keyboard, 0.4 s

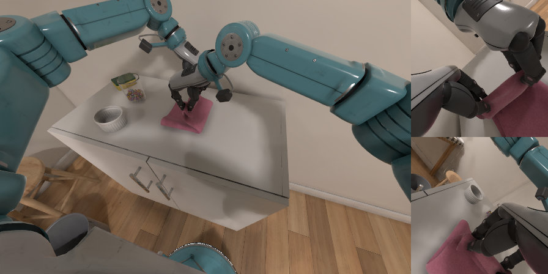R -63 277 337, -10 98 17, -96 -14 23, 3, tips 16 32 126, 21 50 126, 8 51 126. L -27 277 425, 0 100 0, -97 0 25, 4, tips 16 -35 125, 22 -54 126, 5 -54 126. Camera 370, 0 79 62, 100 0 0

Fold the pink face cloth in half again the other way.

R> a19 f30 w5 x3 L> a19 f31 w5 x4
